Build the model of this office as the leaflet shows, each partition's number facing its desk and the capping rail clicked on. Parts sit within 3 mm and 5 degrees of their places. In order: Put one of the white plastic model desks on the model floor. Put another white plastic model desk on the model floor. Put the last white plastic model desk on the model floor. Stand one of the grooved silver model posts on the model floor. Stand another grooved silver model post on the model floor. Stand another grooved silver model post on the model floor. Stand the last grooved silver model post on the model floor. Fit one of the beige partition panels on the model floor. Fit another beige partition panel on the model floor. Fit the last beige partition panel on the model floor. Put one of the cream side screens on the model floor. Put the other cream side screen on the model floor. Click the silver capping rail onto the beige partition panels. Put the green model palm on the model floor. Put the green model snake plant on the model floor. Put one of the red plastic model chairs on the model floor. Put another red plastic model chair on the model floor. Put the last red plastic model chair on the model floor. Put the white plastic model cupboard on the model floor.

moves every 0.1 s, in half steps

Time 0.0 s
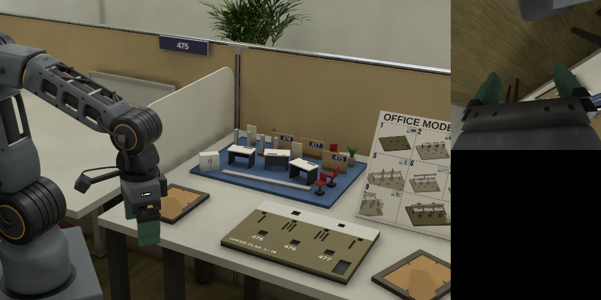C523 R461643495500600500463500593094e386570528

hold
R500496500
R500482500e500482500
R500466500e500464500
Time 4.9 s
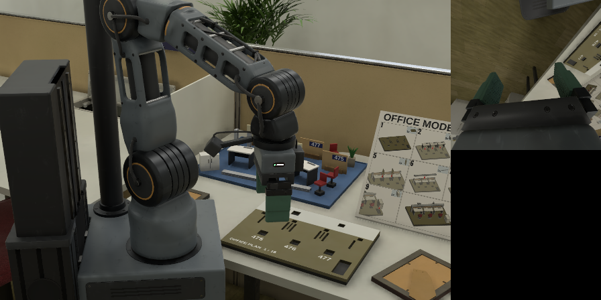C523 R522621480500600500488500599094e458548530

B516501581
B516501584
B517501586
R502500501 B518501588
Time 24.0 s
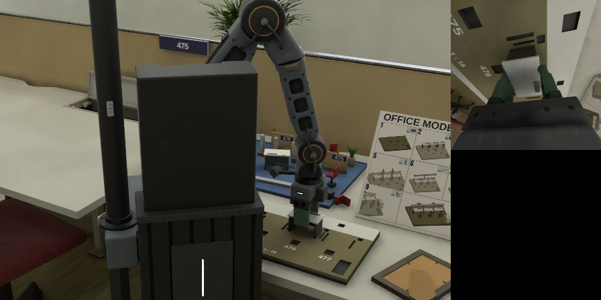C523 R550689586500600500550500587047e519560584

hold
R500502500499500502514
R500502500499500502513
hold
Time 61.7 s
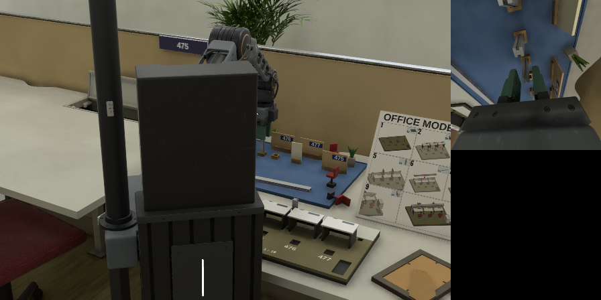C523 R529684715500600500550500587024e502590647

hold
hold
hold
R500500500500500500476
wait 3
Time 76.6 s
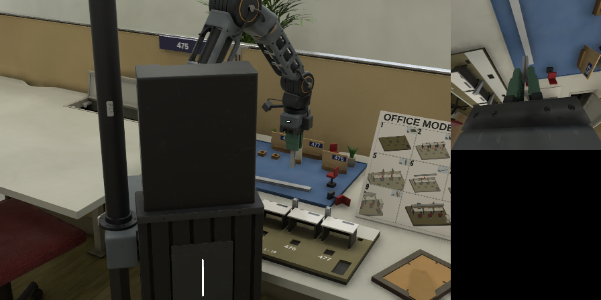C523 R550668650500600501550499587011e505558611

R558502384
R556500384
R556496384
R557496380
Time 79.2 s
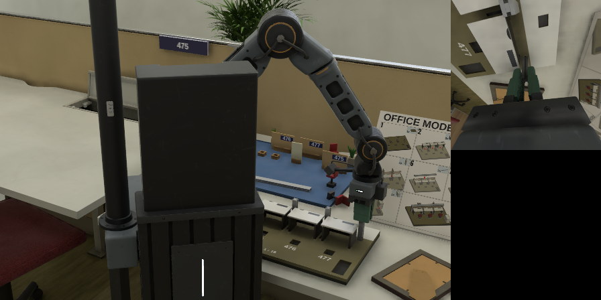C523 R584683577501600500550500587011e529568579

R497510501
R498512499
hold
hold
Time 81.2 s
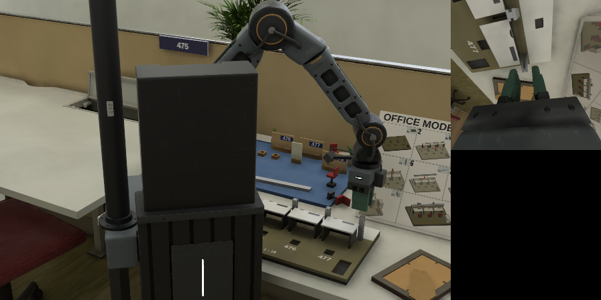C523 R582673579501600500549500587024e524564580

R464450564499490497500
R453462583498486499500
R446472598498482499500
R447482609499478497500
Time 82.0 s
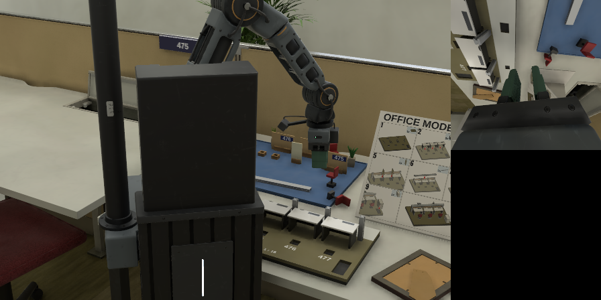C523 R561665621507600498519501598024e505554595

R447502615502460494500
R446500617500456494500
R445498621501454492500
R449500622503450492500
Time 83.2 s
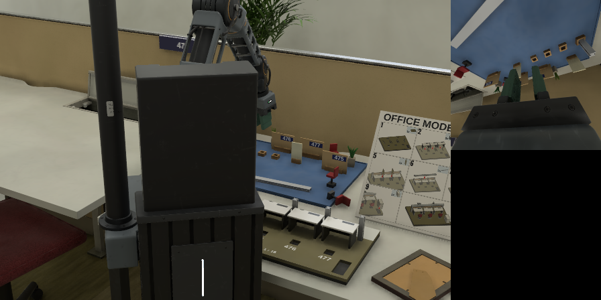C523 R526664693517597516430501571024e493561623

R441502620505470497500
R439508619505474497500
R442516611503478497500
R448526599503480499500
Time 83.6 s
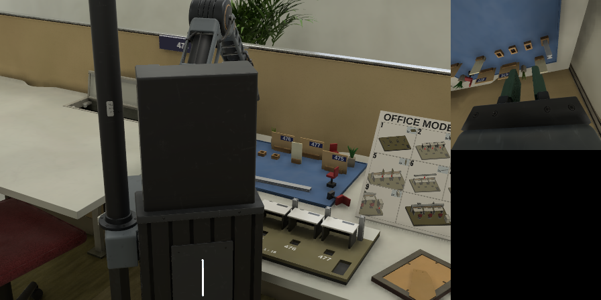C523 R513666716516597521418501557024e489569635

R460536583503484499500
R474544559504488499500
R484546537504492499500
R492540518
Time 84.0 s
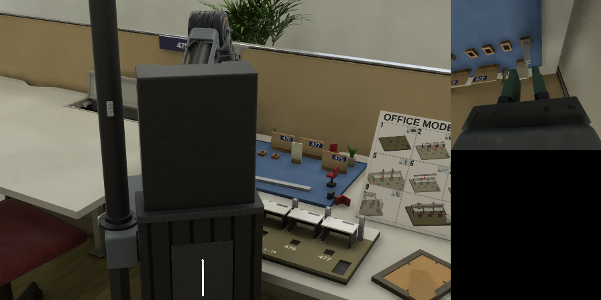C523 R508675727514596524414500551024e487580645

R497532508500498500500
R501516503
hold
hold
R500502500
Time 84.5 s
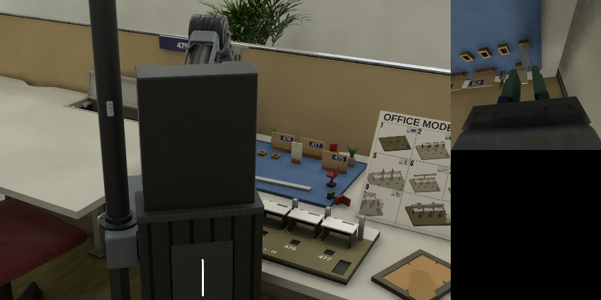C523 R508678728514596524414500550024e488582647

R496506499
R495512496500498500500
R497518497
R500524500
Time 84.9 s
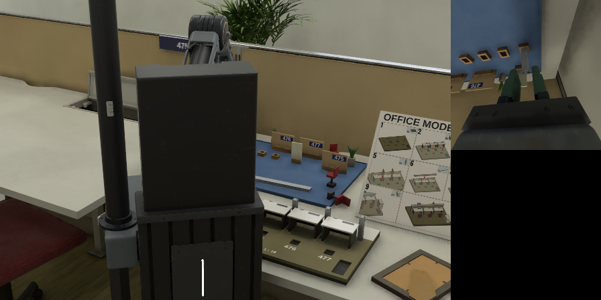C523 R507680727514596524413501550024e487583647

R501526503
R500524500
R500516500
R500510500
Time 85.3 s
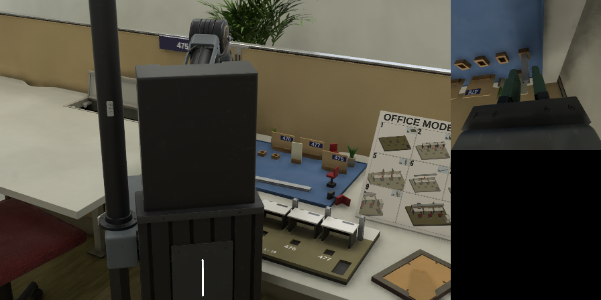C523 R507685728514596524413500550024e488586649

R500506500
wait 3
R500500500500500500476
hold
hold
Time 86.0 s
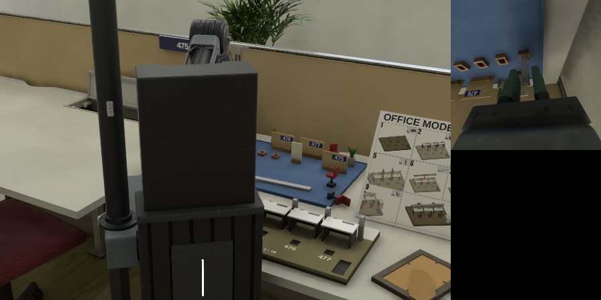C523 R507685728514596524413500550024e488586649

hold
hold
hold
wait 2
R500498500
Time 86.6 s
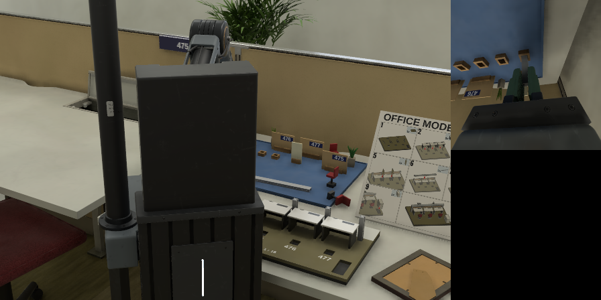C523 R507685728514596524413500550011e488586649

R500494500
R500490500
R499486502
R499484502
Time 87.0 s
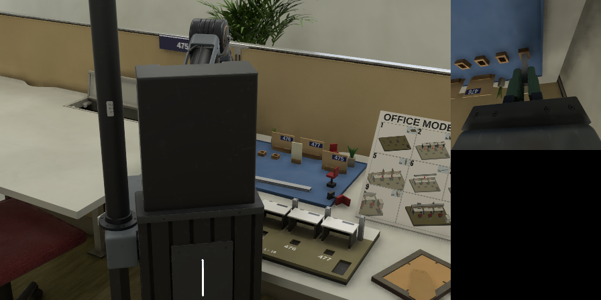C523 R507684728514596524413500550011e488585649

R500480500
R501484498
R501490498
hold
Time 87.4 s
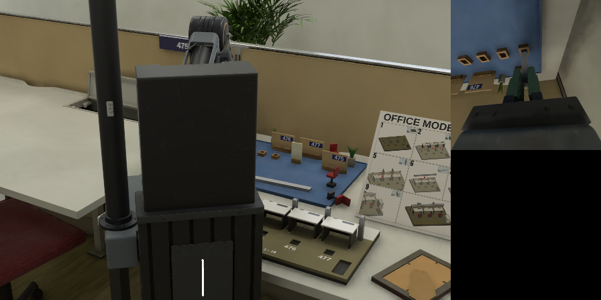C523 R507681728514596524413500550011e488583647

hold
hold
R502486494500516500500
R503470484500534500500
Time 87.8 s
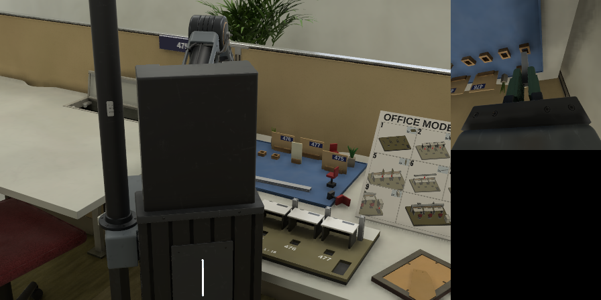C523 R507679727516596523417500556011e487583647

R508458465500552500500
R515460444500564500500
R517468423500568500500
R518478409500570500500
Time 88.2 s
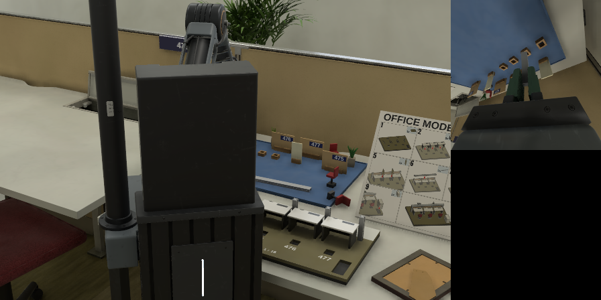C523 R510671714524596514450500587011e486574641

R517486405500570500500
R518488403498572499500
R518492401498570499500
R520496397498570499500
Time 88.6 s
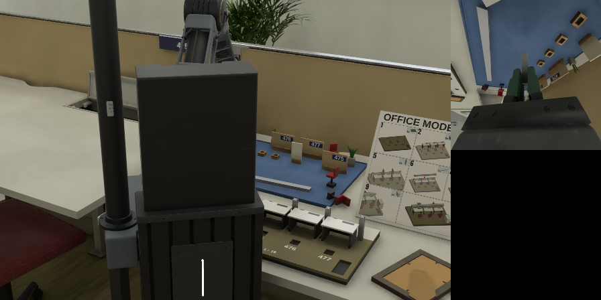C523 R514669693528596501499500600011e486566632

R518498396499570502500
R516498396499570502500
R516498394498572499500
R516500394498570499500
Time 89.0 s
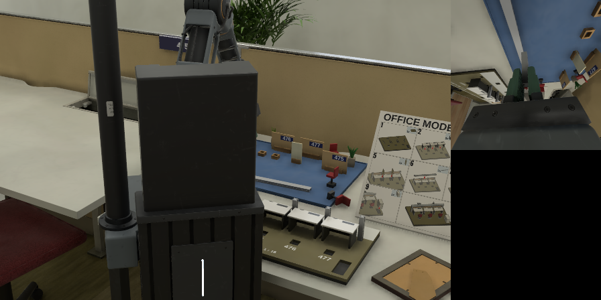C523 R518669672525596487548500588011e488560623

R516500394498570499500
R518498390500570500500
R514496395500570500500
R511496398499570502500
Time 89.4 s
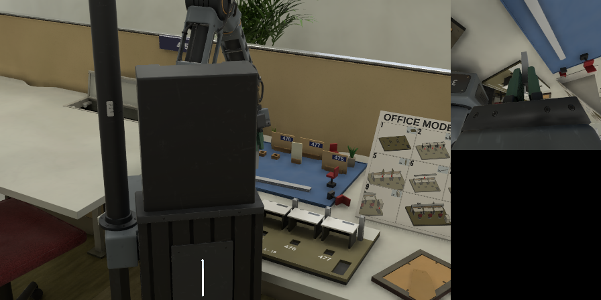C523 R521668649515596477585500553011e490555613

R510500400497570501500
R512504401498570499500
R510510402498570499500
R510516402500570500500
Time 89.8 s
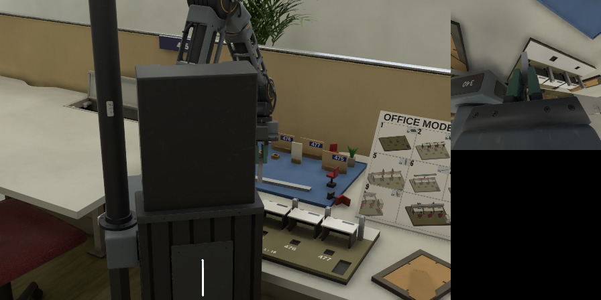C523 R523670628501596472600500505011e492552605

R509524408500568500500
R513530418498568499500
R510538438498564499500
R506544458500554500500
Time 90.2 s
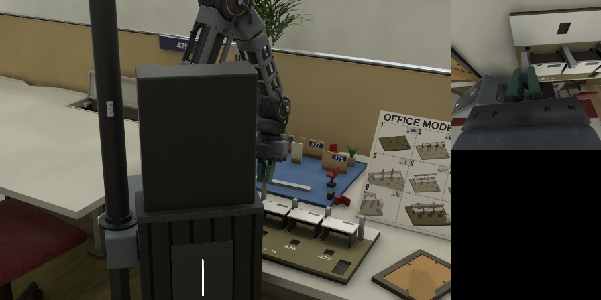C523 R525677613488596475591500458011e499553601

R503540478500532500500
R501530490500512500500
R499516497
hold
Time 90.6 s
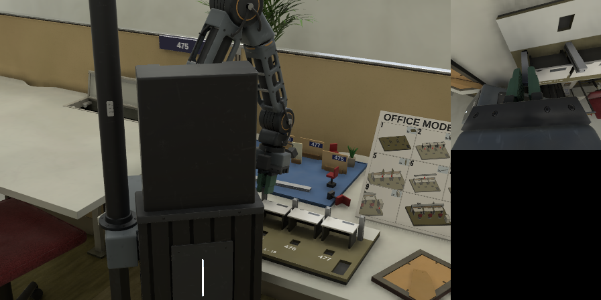C523 R525682610486596476586500449011e505556603

R500500500
hold
hold
R500502500498500499500
hold
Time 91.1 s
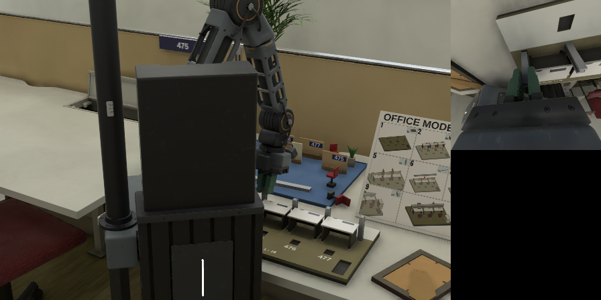C523 R525682610486596475586500450011e505556603

R500506500
R501508498
R499510497
R498510499
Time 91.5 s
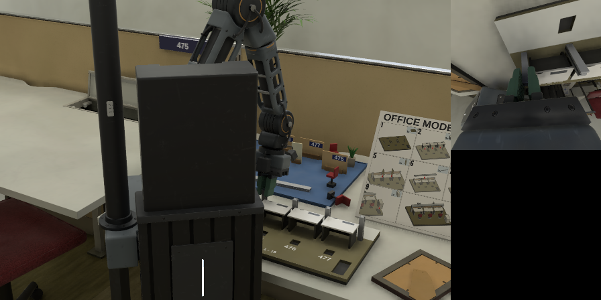C523 R525684610486596476586500449011e506557604

R497510501
R499508502
R500506500
R500504500
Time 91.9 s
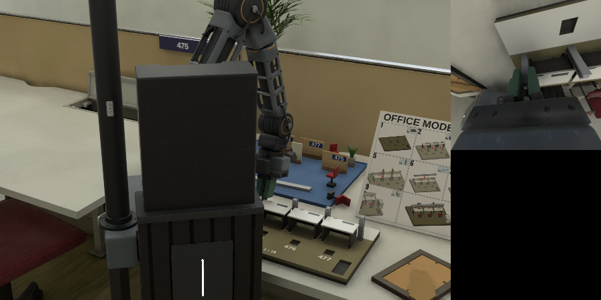C523 R525685610486596475586500450011e507558605

hold
hold
R500500500
hold
hold
hold
R500500500500500500514
R500500500500500500509
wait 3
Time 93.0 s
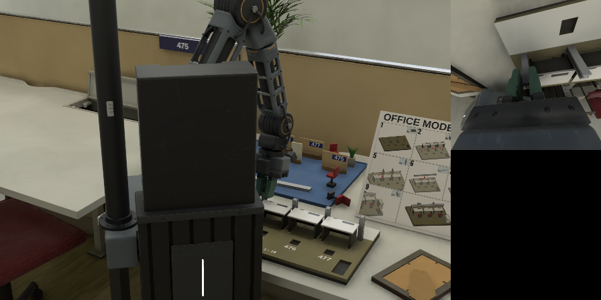C523 R525685610486596475586500450019e507557605

hold
R500494500
R503480499
R504464501
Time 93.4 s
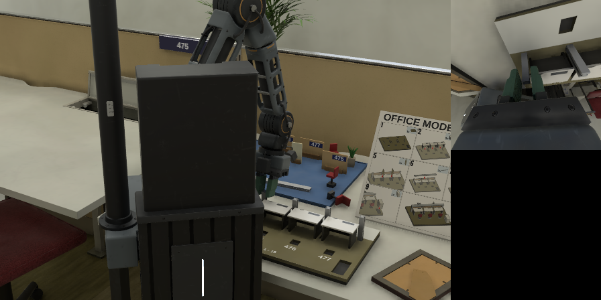C523 R525683610486596475586500450020e506556604

R506452506500498500500
R515448520503492499500
R532454536505482497500
R551462555507470498500
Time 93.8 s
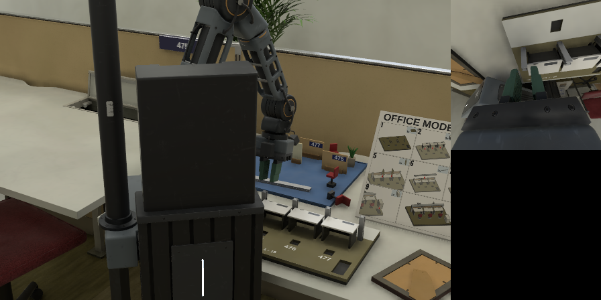C523 R529673614489597477589499455020e499552599

R567472577509460497500
R578478594512450496500
R584486602516440497500
R588492603517434499500
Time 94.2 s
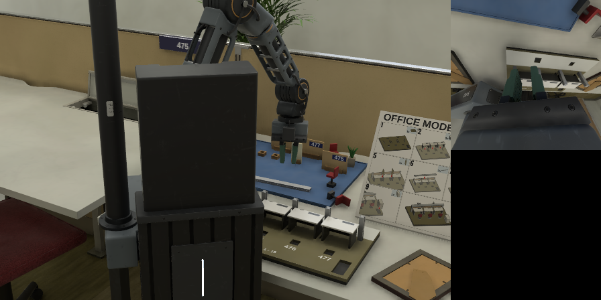C523 R544668632498598482599500489020e502555605

R589496606519430500500
R587498607520430503500
R585500606520430504500
R583504606518432508500
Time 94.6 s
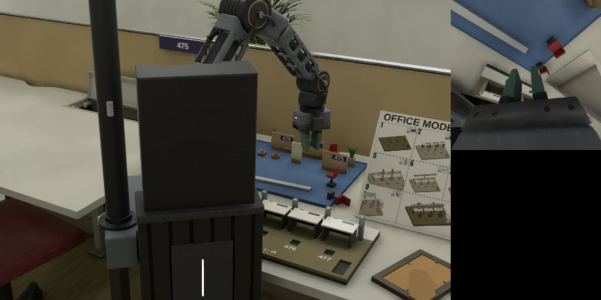C523 R562667655501600495592501538020e512563614

R581508605518432510500
R577516599516436509500
R566524585513444511500
R554532571509454509500
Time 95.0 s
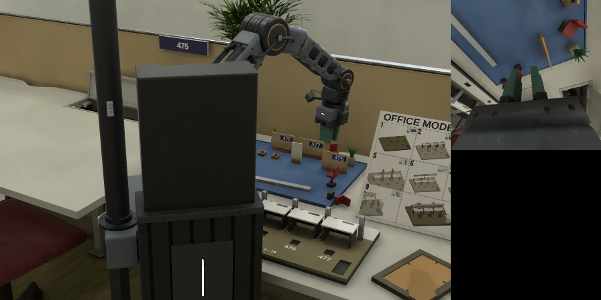C523 R578670675493600505566501575020e524580624

R542540550506466506500
R528546530505476504500
R514542515503486503500
R504532506
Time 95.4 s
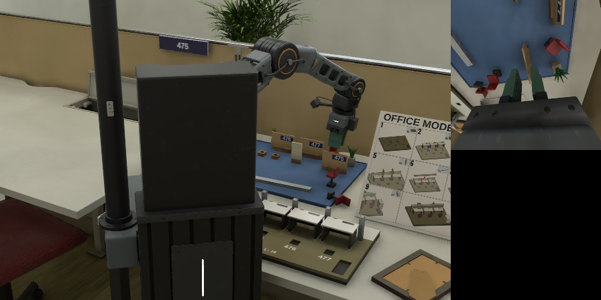C523 R584678683488599506551501586020e531595629

hold
hold
hold
R500508500
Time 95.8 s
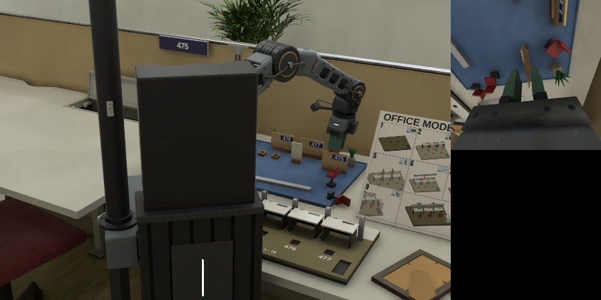C523 R584680683488599506550501586020e531596629

R500516500
R500526500
R498530499
R497524501
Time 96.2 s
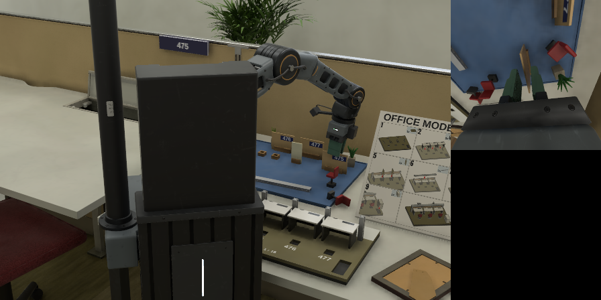C523 R584685683488599506550501586020e532599630

R499514502
hold
R500502500
hold
hold
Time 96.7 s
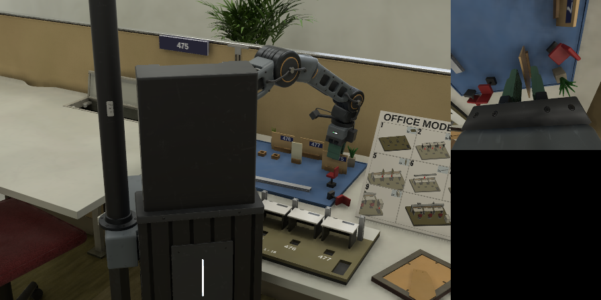C523 R584687683488599506550501586020e532600630

R500500500500500500480
hold
hold
hold
hold
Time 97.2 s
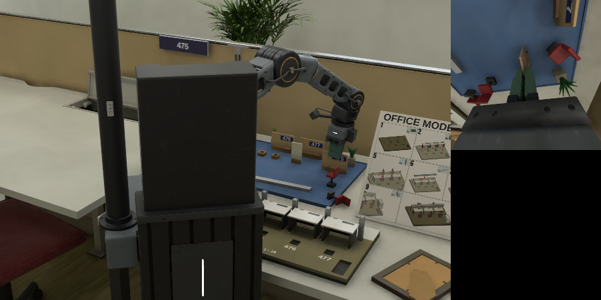C523 R584687683488599506550501586003e532600630

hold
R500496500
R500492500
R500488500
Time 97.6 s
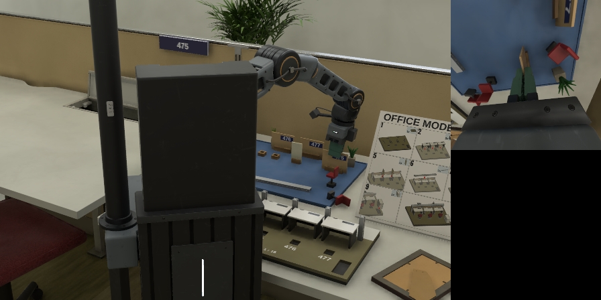C523 R584686683488599506550501586002e532600630

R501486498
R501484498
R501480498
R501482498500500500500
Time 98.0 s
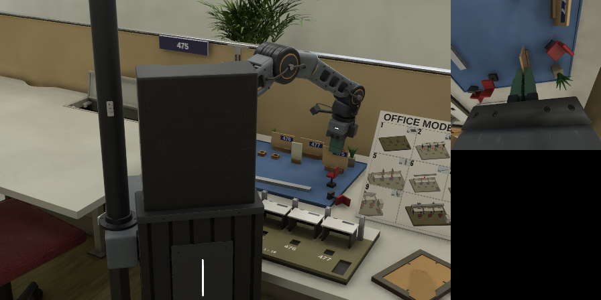C523 R584682683488599506550500586002e531598630

hold
hold
hold
R498486499
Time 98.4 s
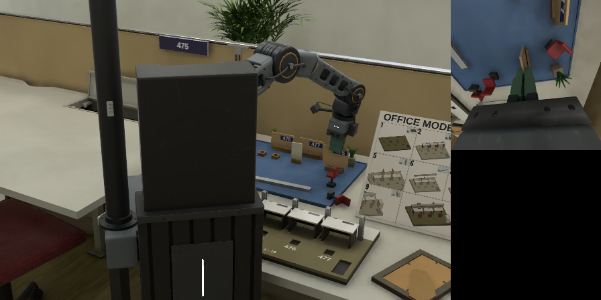C523 R584682683488599506550500586002e531597630

R498468499
R496446492
R491434484
R480430470
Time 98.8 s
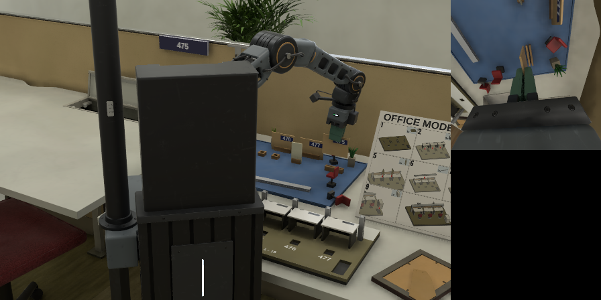C523 R583670681488599507550500586002e529590627

R472430459
R465436448
R460444438
R453456427
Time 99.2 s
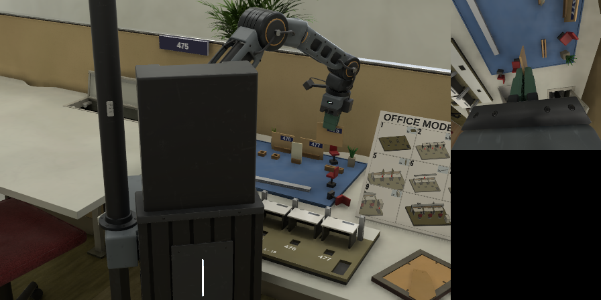C523 R575658669488599507550500586002e522574619

R446466415
R441478400
R435488392
R431496391
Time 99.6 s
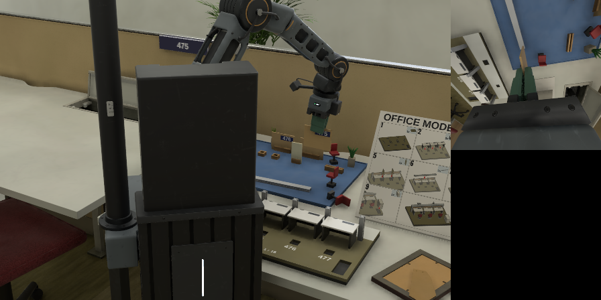C523 R562653648488599507550500586002e510559606

R432500395
R434504396
R436506396
R435508398
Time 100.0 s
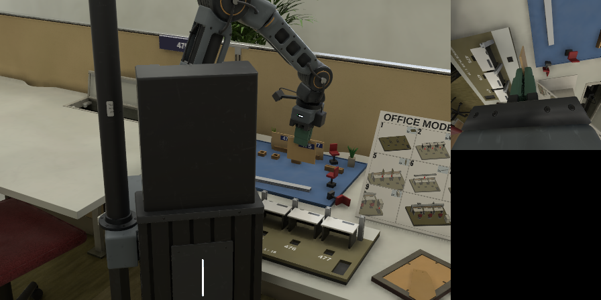C523 R549654627488599507550500586002e498551594

R434512400
R440522408
R449530420
R463538441
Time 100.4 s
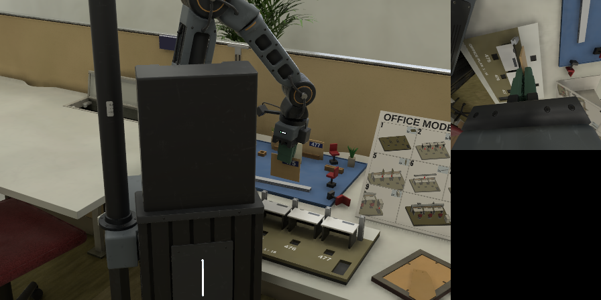C523 R537659609488599507550500586002e488548587

R477540463
R487538481
R496530494
R498518499
